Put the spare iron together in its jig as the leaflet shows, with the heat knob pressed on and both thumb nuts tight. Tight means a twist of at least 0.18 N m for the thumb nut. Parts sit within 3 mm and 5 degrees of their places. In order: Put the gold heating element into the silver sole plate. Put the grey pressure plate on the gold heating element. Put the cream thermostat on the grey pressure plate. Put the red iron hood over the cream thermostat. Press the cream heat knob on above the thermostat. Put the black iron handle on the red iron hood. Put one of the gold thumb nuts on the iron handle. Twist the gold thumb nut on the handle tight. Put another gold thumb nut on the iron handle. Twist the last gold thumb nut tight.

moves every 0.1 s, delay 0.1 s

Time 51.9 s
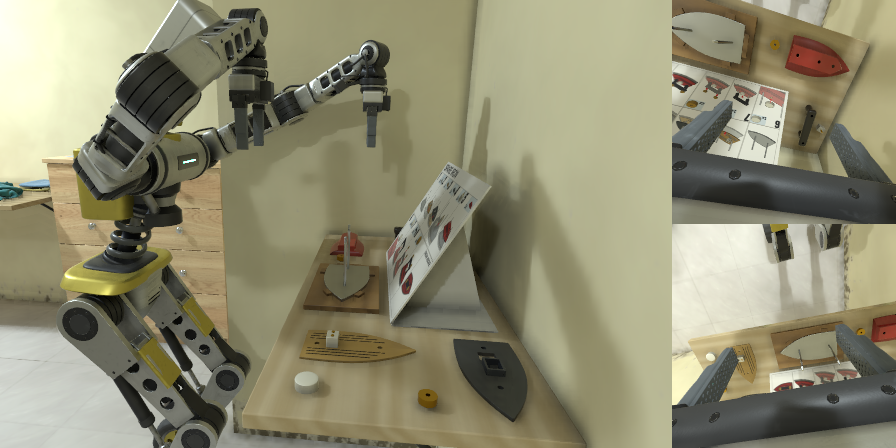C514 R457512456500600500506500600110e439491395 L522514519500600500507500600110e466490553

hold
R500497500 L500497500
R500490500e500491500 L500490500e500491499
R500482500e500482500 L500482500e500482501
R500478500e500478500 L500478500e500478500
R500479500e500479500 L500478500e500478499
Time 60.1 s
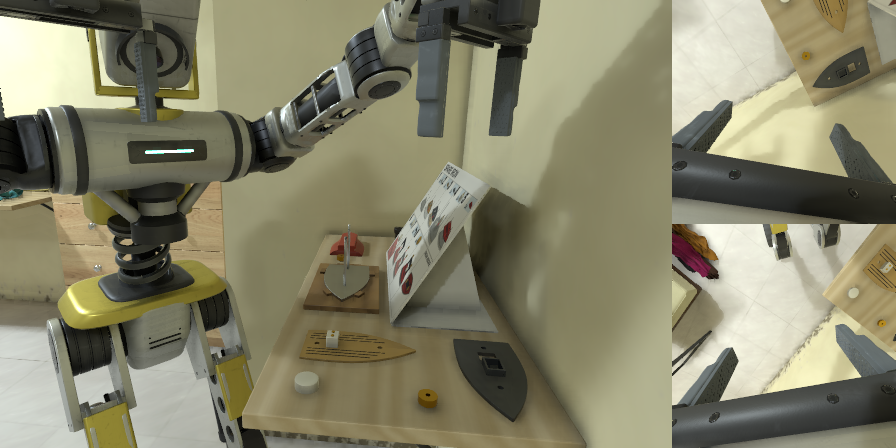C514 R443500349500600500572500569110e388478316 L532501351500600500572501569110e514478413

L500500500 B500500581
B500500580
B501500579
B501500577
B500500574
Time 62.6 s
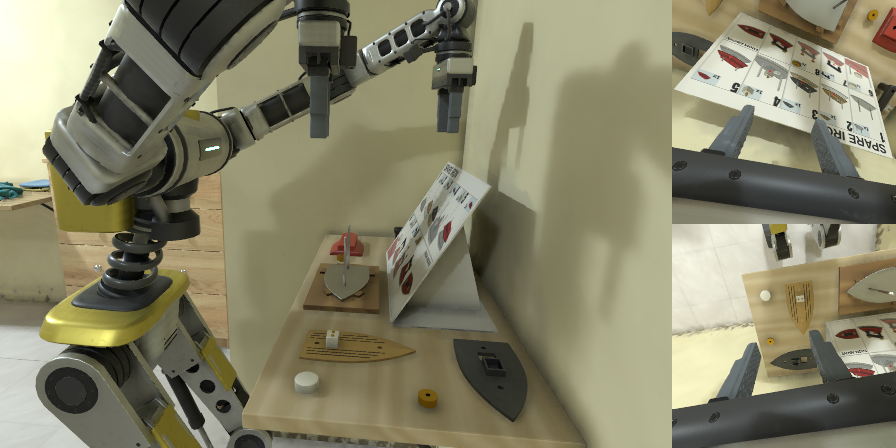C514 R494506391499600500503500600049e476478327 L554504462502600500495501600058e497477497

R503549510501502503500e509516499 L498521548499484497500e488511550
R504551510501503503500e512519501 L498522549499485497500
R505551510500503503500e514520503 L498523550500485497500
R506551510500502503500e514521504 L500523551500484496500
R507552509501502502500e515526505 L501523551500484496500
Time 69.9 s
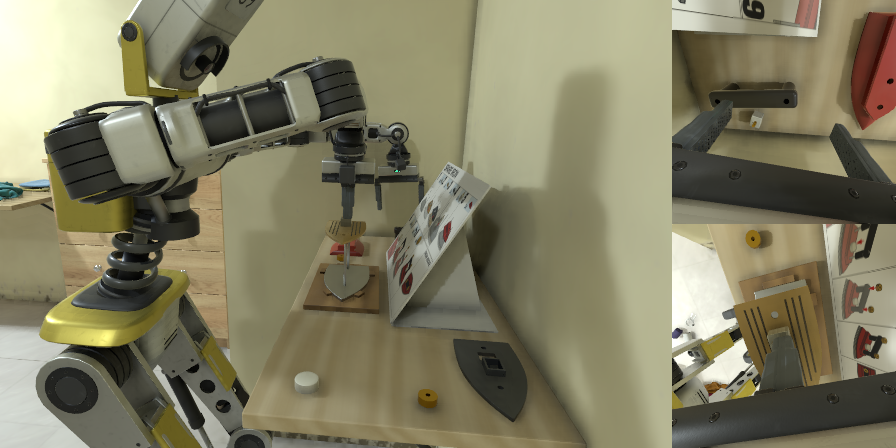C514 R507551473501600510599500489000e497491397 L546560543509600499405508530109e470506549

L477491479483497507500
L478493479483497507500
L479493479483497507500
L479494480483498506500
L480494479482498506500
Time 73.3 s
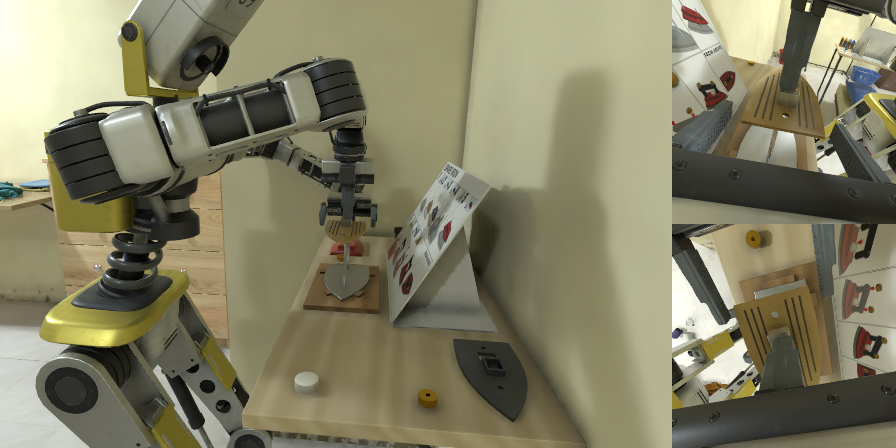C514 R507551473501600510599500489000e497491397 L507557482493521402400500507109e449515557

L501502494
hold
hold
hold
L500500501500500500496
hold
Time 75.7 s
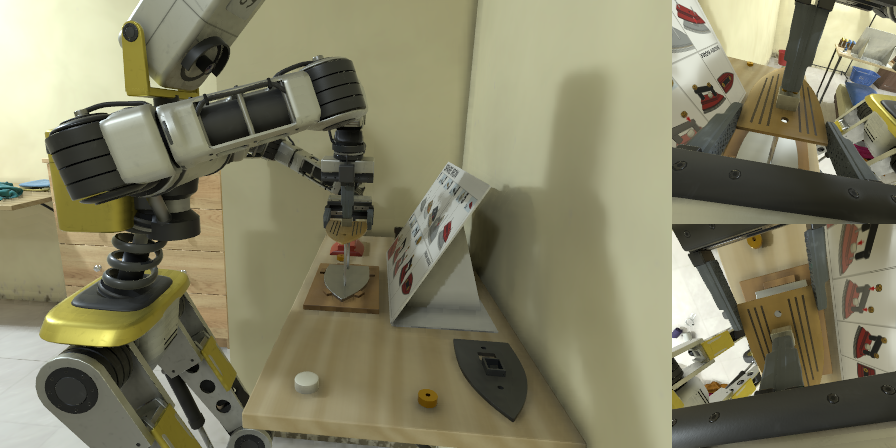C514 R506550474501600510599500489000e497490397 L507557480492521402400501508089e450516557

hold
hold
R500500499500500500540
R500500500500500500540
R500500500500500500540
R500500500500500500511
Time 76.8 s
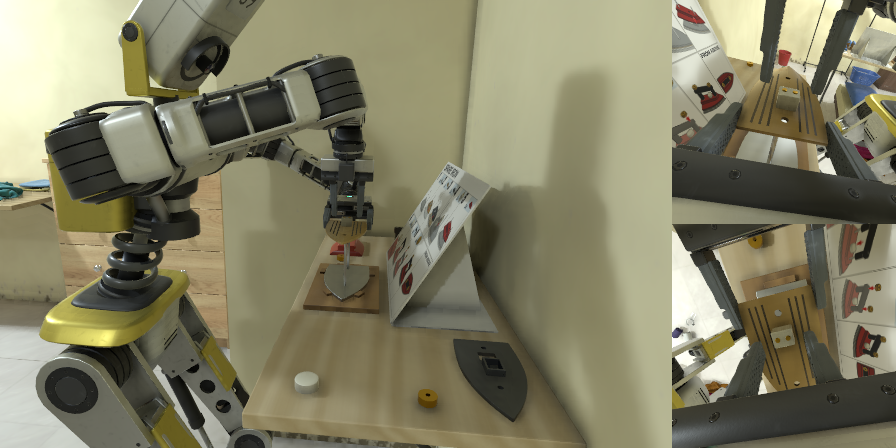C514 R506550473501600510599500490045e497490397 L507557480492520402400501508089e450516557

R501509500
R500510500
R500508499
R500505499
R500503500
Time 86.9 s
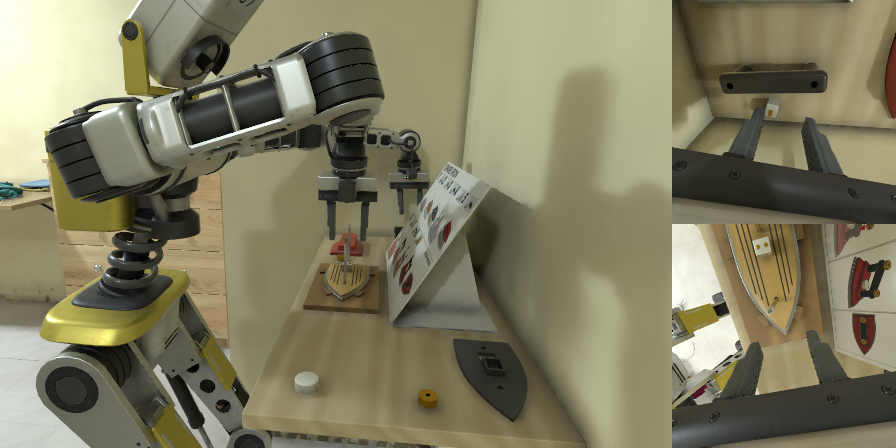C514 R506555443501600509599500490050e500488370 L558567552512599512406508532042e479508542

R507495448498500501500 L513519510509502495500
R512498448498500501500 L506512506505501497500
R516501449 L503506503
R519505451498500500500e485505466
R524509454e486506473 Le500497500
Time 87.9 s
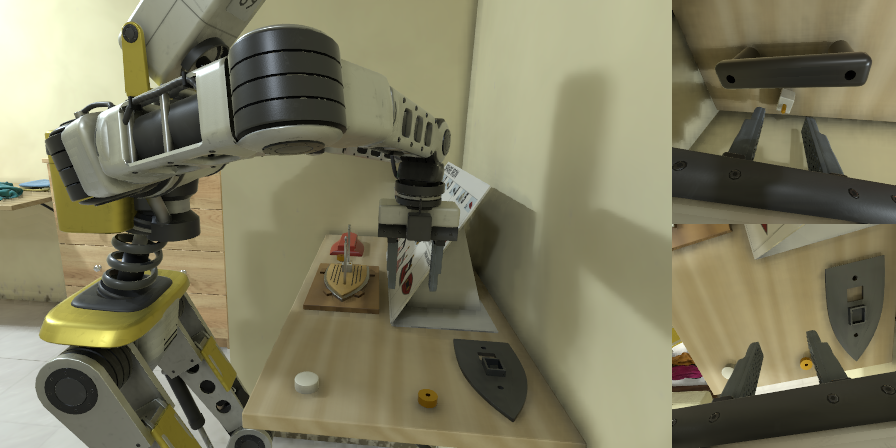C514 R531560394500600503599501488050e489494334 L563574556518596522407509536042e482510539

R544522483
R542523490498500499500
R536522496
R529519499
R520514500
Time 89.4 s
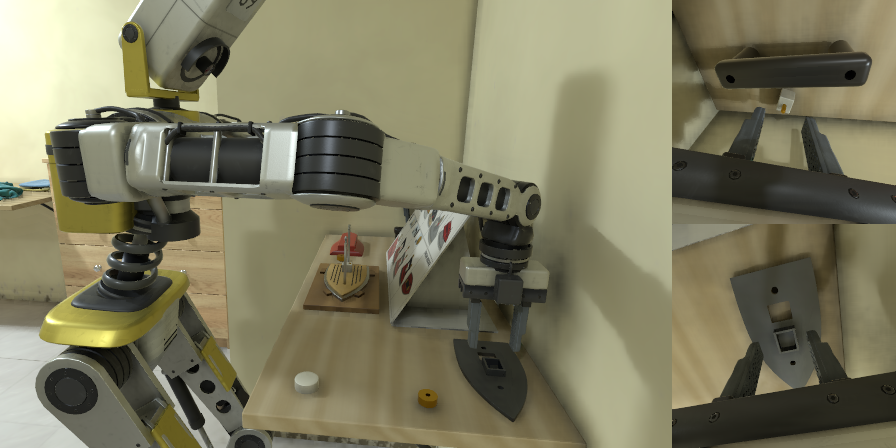C514 R560581388500600500599500488050e500509350 L563574557518596522407509536042e482511539

R501515500
R500510500
R500506501
hold
hold
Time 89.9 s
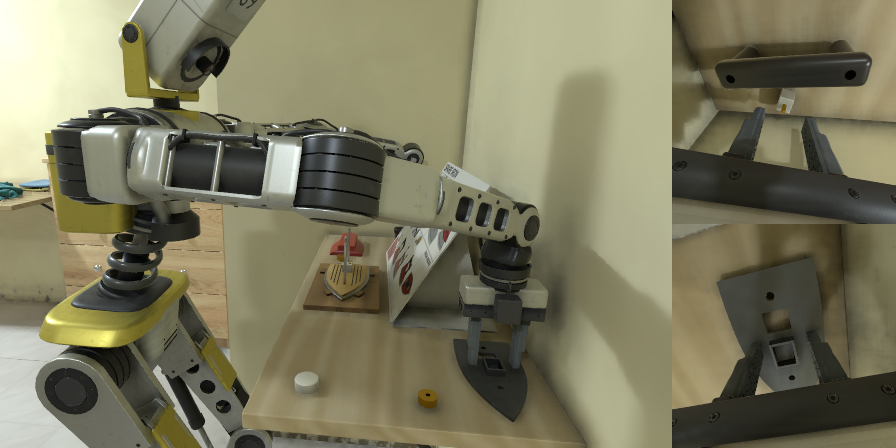C514 R560587388501600500599499488050e500513351 L563574557518596522407509536042e482511539

R500500500
hold
R500500500500500500460
R500500500500500500460
R500500500500500500460
R500500500500501500490
R500499500500501500490
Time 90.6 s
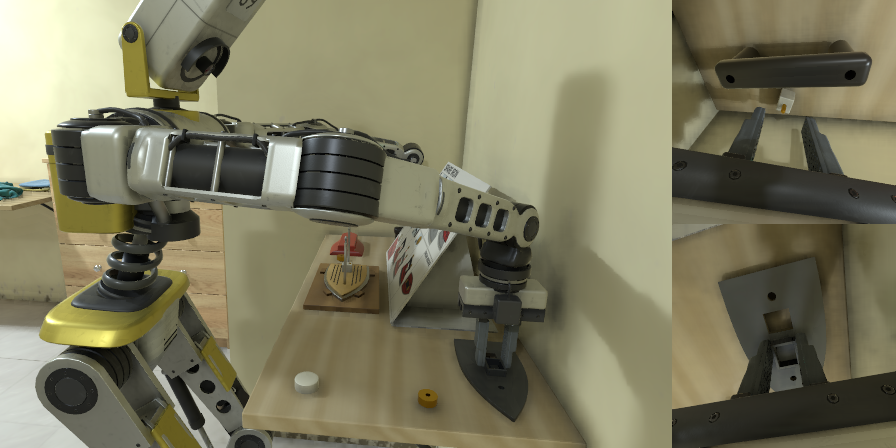C514 R560587388501600500599499487026e500513351 L563574557518596522407509536042e482511539

R500496500500500500490
R498490499
R491480500e496483490
R481472500
R469469502
R460471504
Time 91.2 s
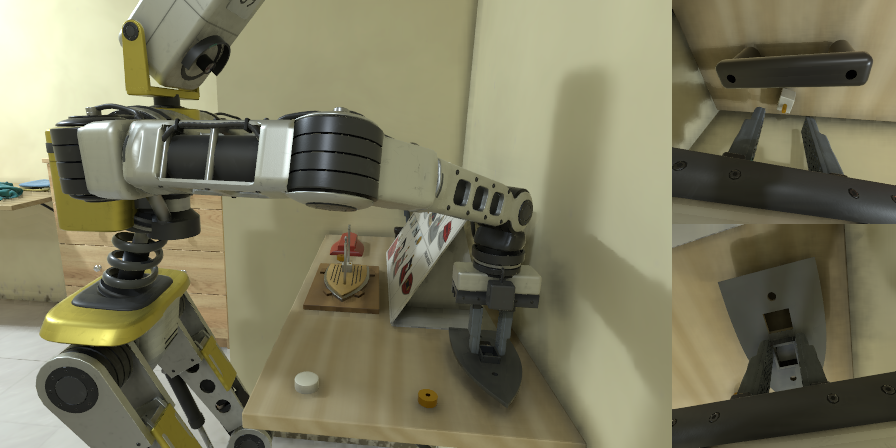C514 R556580387501600500599499487026e498507346 L563574557518596522407509536042e483510539

R456472506
R456473508
R458475512
R460478517
R462479524e497483502
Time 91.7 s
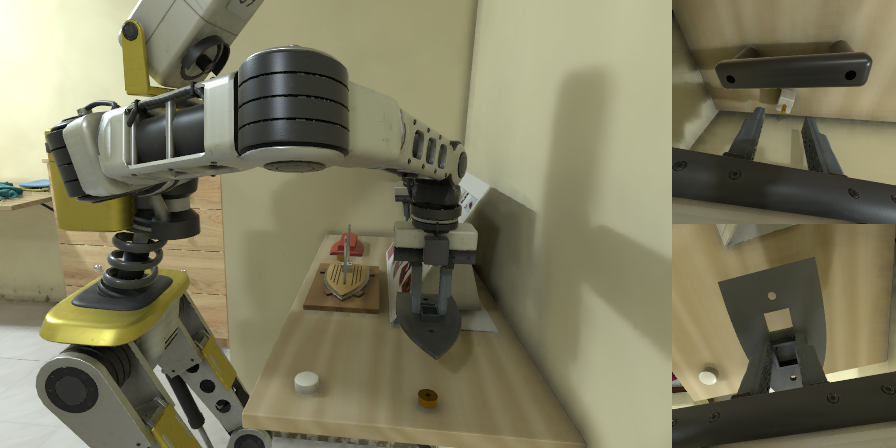C514 R533565391501600501599499487026e490497333 L563574556518596522407509536042e483510539

R464480531500499501500e502482511
R466482538
R470485541
R475486545500499500500
R480487548
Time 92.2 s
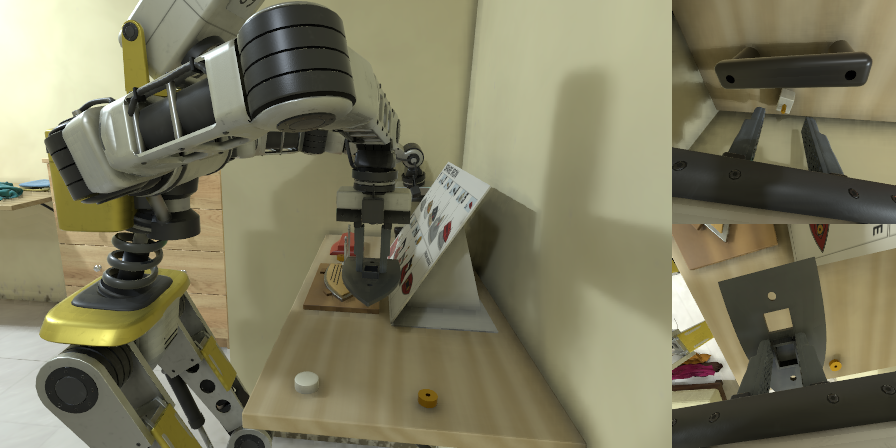C514 R513556408501600500599500488026e491489340 L563574557518596522407509536042e482510539

R486488550
R490489550500499501500e511491546
R494492550e509493548
R499494550e507498548
R502496550e504502549
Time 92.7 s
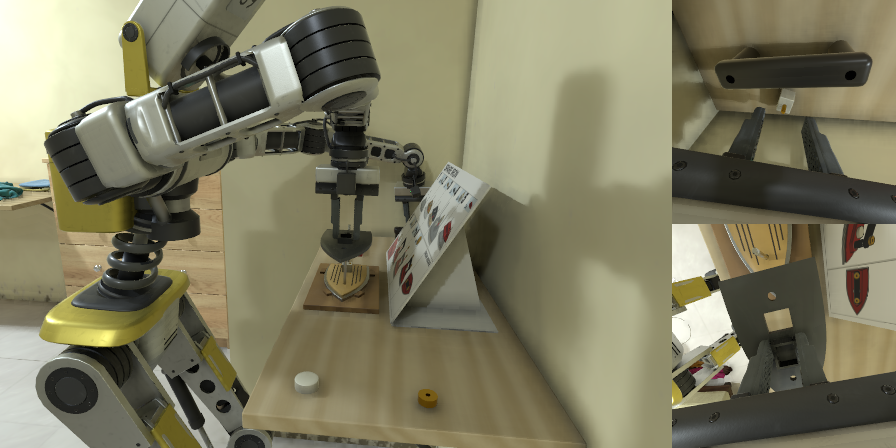C514 R505551435499600499599501489026e498484364 L563574557518596522407509536042e482510539

R504498550e501505549
R505499548e499506547
R506499543
R507501534
R506503523
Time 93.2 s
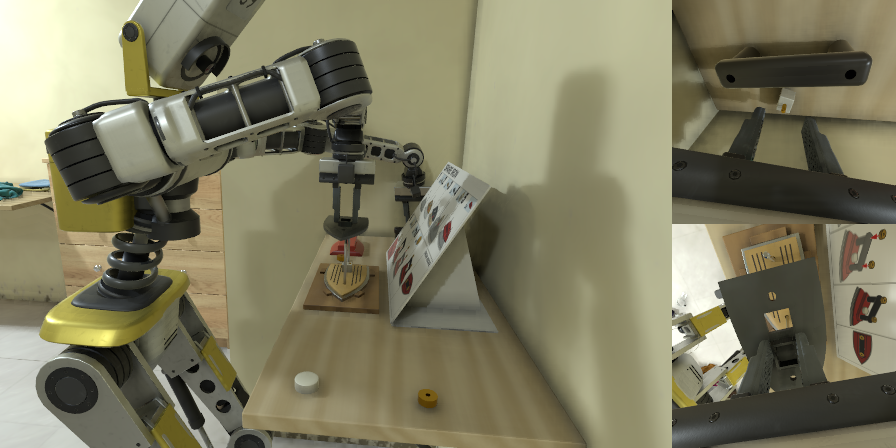C514 R506550462499600499599501490026e497487391 L563574557518596522407509536042e482510539

R504503512
R502503504
hold
hold
hold
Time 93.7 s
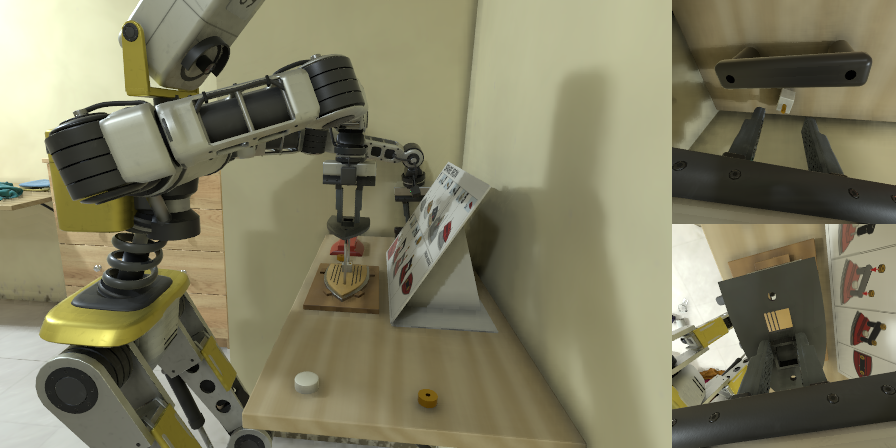C514 R507552469500600500599500490026e496489398 L563574557518596522407509536042e482510539

R500500500500500499500
R500502500500500498500
R500504500
R500505500
R499504500
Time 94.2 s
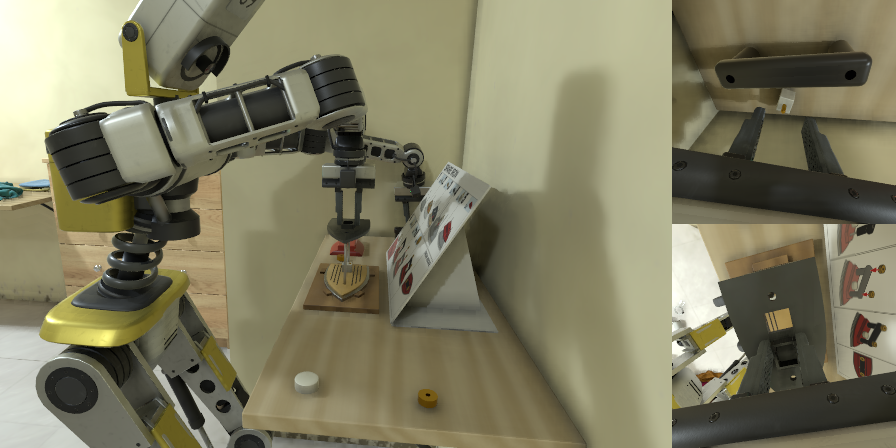C514 R507554469501600500599499489026e496490398 L563574557518596522407509536042e482510539

R499503500
hold
hold
hold
R499503500
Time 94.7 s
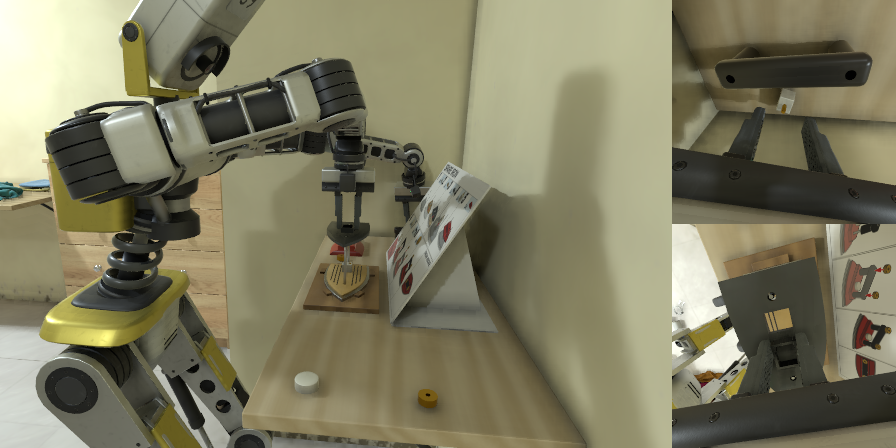C514 R507556469501600500599499490026e496491398 L563574557518596522407509536042e482510539

R499508500
R500516500
R501522500
R500526500
R500527500
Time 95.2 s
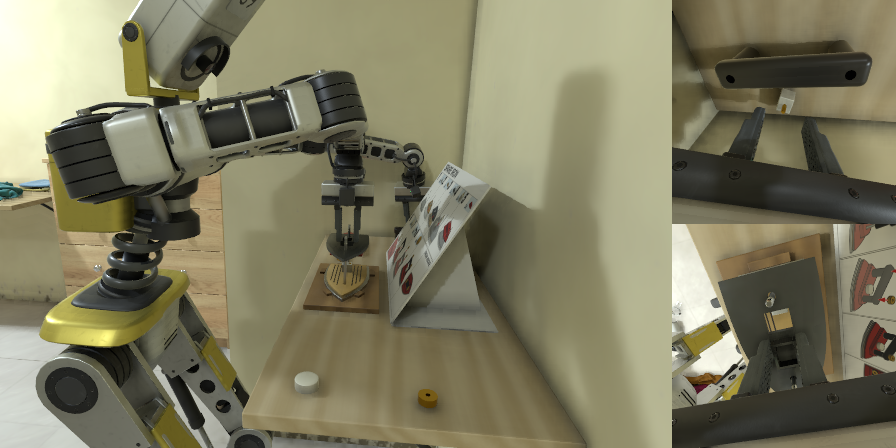C514 R507565469501600500599499490026e497494399 L563574557518596522407509536042e482510539

R500525500
R500521500
R499515500
R499511500
R500509500
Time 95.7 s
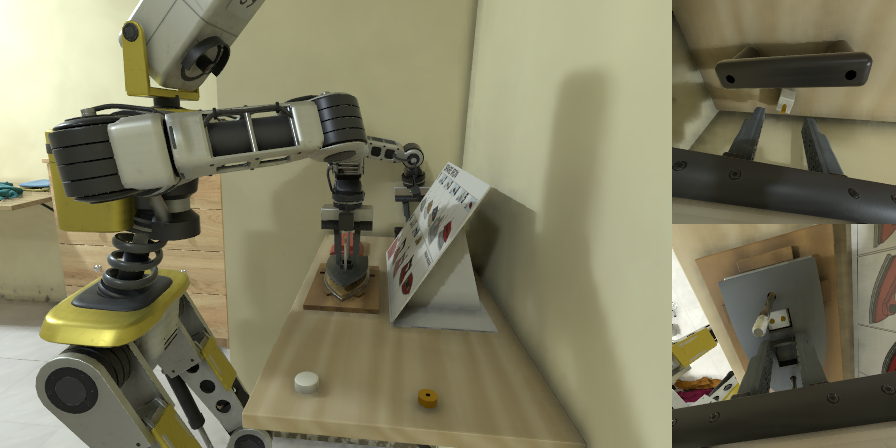C514 R507577469501600500599499490026e498501400 L563574557518596522407509536042e482510539

R500507499
R500504500
R500502500
R499501500
hold
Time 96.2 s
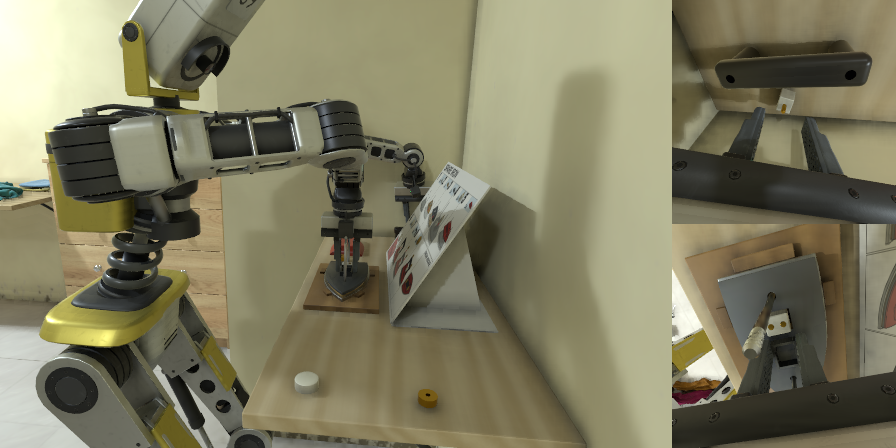C514 R507581469501600500599499490026e498504401 L563574557518596522407509536042e482510539

R500499500500500500500
R500499500
R500500500500500500528
hold
hold
hold
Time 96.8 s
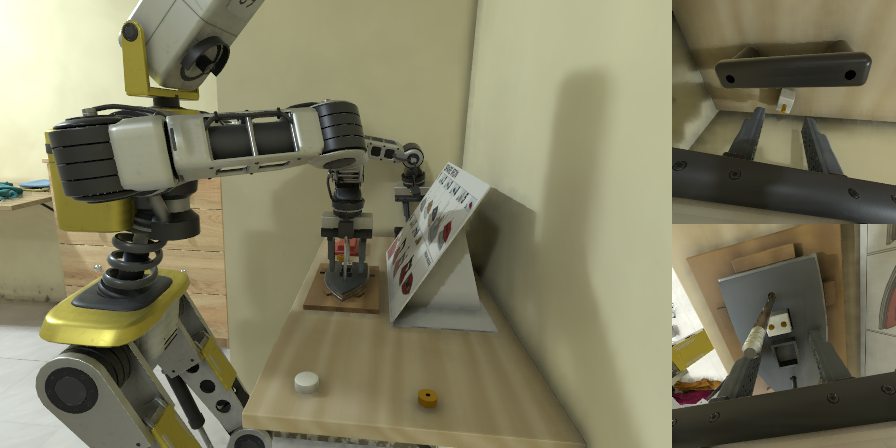C514 R507581469501600501599499490054e498504400 L563574557518596522407509536042e482510539

L500501500
R500495500 L501504501501501502500
R500488499 L501508501501502504500
R499476495 L502513502500503506500
R497467489 L503517504500503506500
R496465478 L503518504501502503500
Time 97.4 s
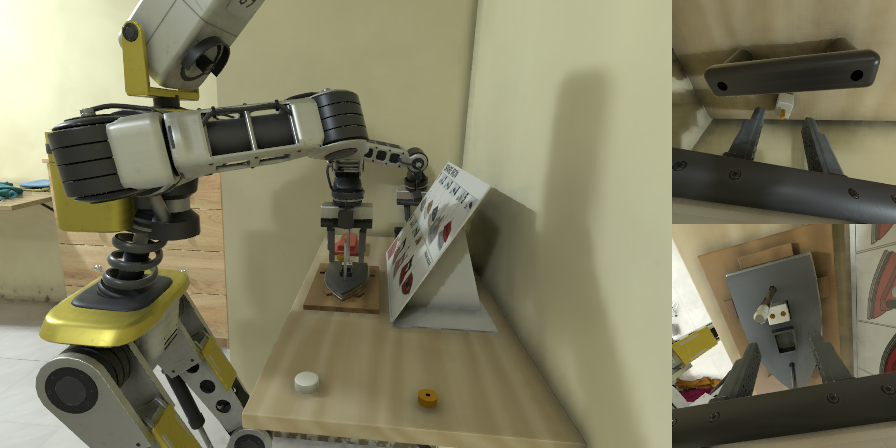C514 R506573467501600501599499490054e498500399 L564579558512597522408502539042e486512535

R495469467 L502515503501501501500
R494477458500499500500 L501510503
R493485452500498500500e499482452 L501506501
R492492449501495501500e497487449 L501502501
R490496448502492501500
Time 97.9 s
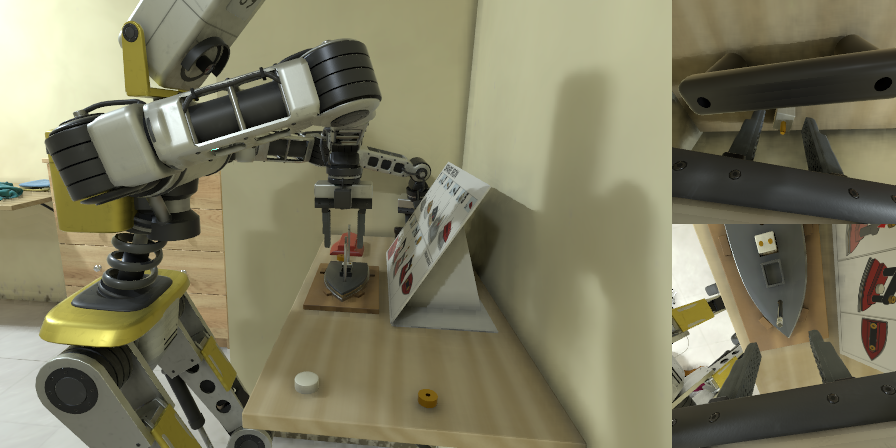C514 R504560446502600502600498492054e500488378 L565585559510597523408500540042e490517530

R490501448502490501500
R490505448502489501500
R489508449502488501500 L500500500
R488510451502488501500
R488511453502489501500
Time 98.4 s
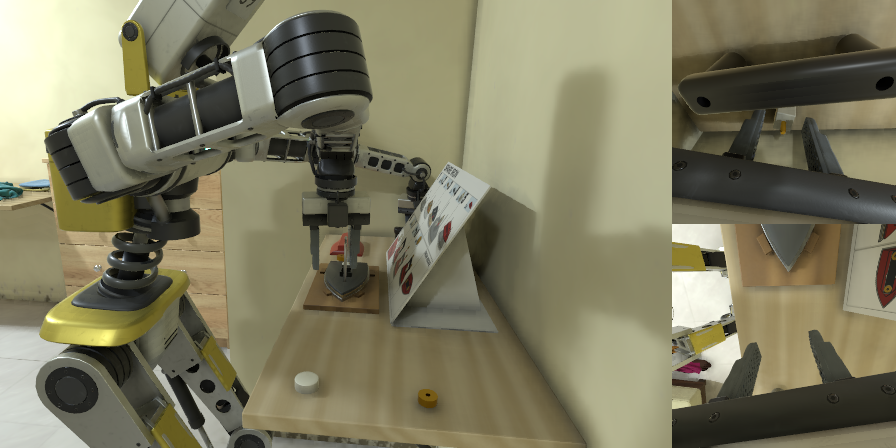C514 R499561417500600507599499513054e495489347 L565585559510597523408500540042e491517530

R489512453502489501500e471511453
R490514452502491501500e466512455
R490516451501494501500e462515457
R490518453e461516463
R491518457
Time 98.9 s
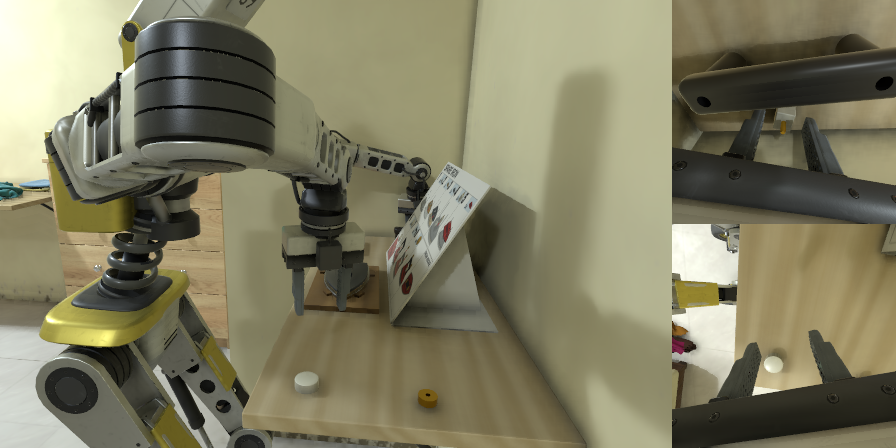C514 R494569390497599511596500528054e478496320 L565585559510597523408500540042e491517530

R493515465
R494513474
R496510484
R498506492
hold
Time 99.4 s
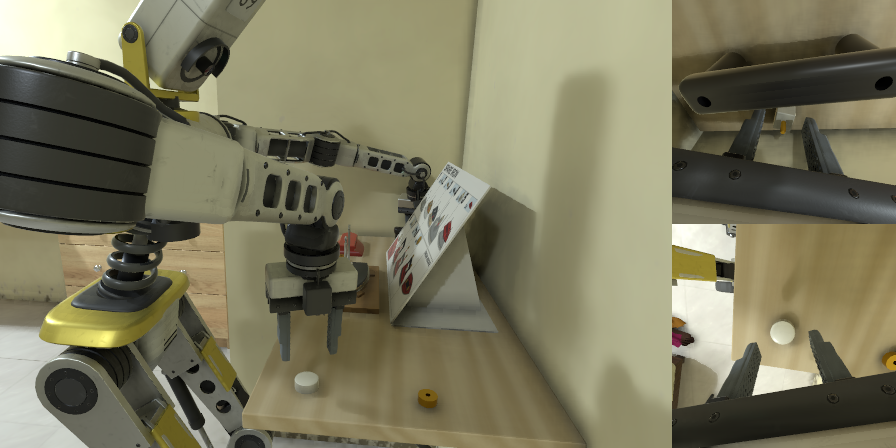C514 R491577375497599510596500528054e462503307 L565585559510597523408500540042e490518530

hold
hold
L500500500500500500460
R500500500 L500500500500500500460
L500500500500500500460
hold
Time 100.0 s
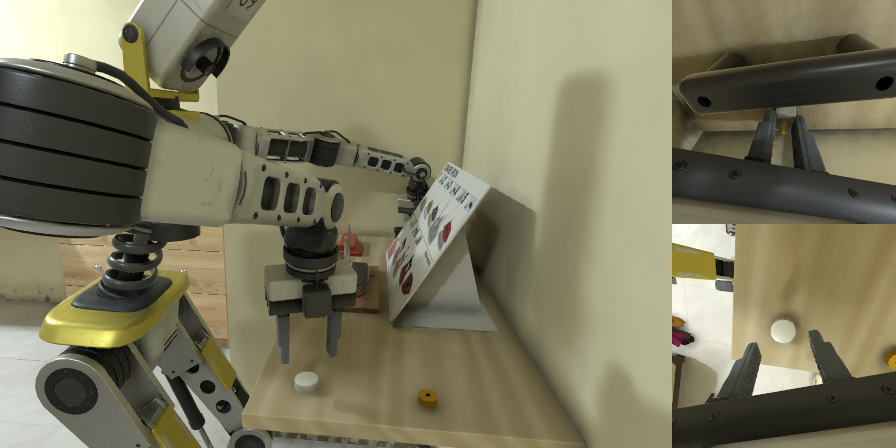C514 R491577375497599510596500528054e462504307 L565585559510597523408500540019e490518530

L499498499
L498493499
L495484498
L489472496
L480462494500498500500
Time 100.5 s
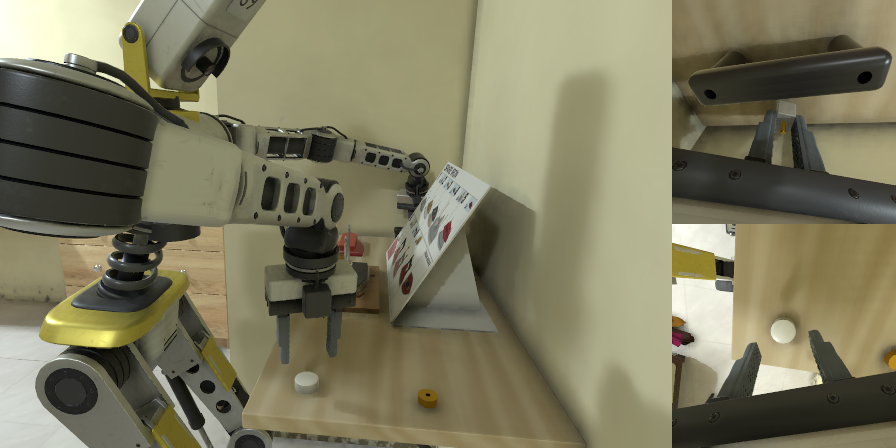C514 R491577375497599510596500528054e462504307 L563580558510597523408500540018e488515533

L471457492499494500500
L466456490499486500500
L465458487500475501500
L465460484500466501500
L465461480499461501500
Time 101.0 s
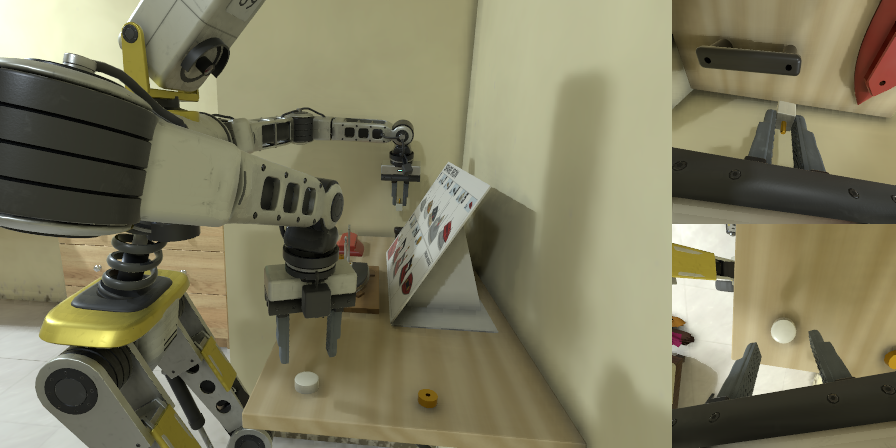C514 R491577375497599510596500528054e462504307 L546557552504597525401501512018e474504546

L464464477499459501500
L465468473500458501500e494487502
L466471467500458501500
L466475461499458501500e496486499
L468480457499458501500e496484498
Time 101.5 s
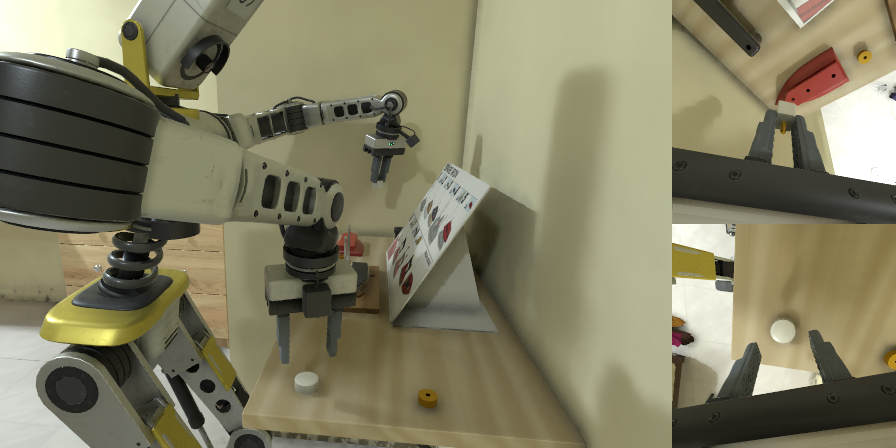C514 R491577375497599510596500528054e462503307 L528539536486597520421501439018e468497548

L470484454500458501500e498488498
L474491451500458501500e500493498
L477497449499458500500e502495497
L480502448499458500500
L481507449499458501500
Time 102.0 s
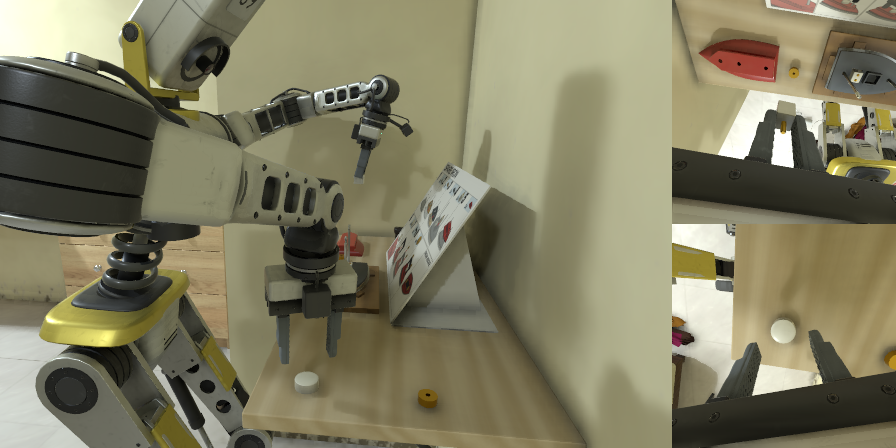C514 R491577375497599510596500528054e462503307 L513533510476597504488501401018e467492547

L483513449499459501500
L486518449499459500500
L489523451499458500500e505498496
L493529455499458500500e507499495
L497535460499458500500e509502495
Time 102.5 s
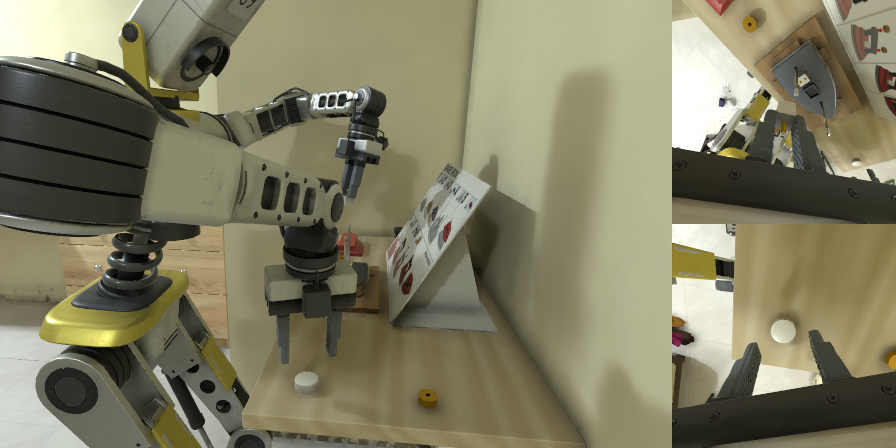C514 R491577375497599510596500528054e462503307 L506543483481597486562501422018e469491546

L500540465499458500500
L501542472499461500500
L501541479499467500500
L501536486499476500500
L501529492499486500500
